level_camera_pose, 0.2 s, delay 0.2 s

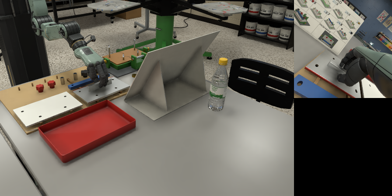R -204 539 1041, 14 98 -15, 66 -20 -72, 28, tips 19 34 148, 30 81 150, 8 81 150, -13 51 72. Base. Camera 1502, 1 51 86, 100 -1 0
R449635510514598485566480428028t500500500i500500500m500500500r500500500 B500500500

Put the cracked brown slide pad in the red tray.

R449625510514598485566480428028t500499501i500498500r500497508
